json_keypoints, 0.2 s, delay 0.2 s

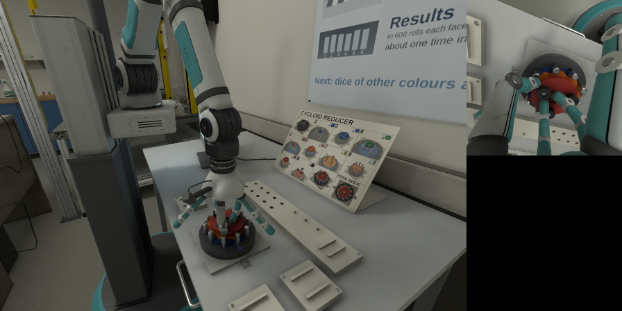R 254 -410 84, 0 0 -100, 39 92 0, 32, tips 0 -24 147, 113 -36 129, 14 19 147, -14 19 146, -111 -36 131. Base. Camera 162 -835 436, 25 90 -37, 96 -28 -3
{"arm": {"points": [254.2, -410.1, 204.0, 243.9, -433.8, 84.0, 264.1, -386.3, 84.0], "thumb": [0.0, -23.9, 146.6], "index": [113.0, -36.4, 128.9], "middle": [13.9, 19.2, 146.7], "ring": [-14.2, 19.0, 146.3], "little": [-110.5, -35.5, 131.5]}, "base": [0.0, 0.0, 0.000]}

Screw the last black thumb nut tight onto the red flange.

{"arm": {"points": [254.3, -410.7, 204.3, 258.7, -431.1, 84.2, 249.1, -390.2, 84.3], "thumb": [0.0, -18.2, 146.6], "index": [113.1, -36.4, 128.8], "middle": [10.9, 15.2, 146.7], "ring": [-11.7, 16.0, 146.2], "little": [-112.5, -36.5, 129.5]}, "base": [0.1, 0.0, 0.000]}
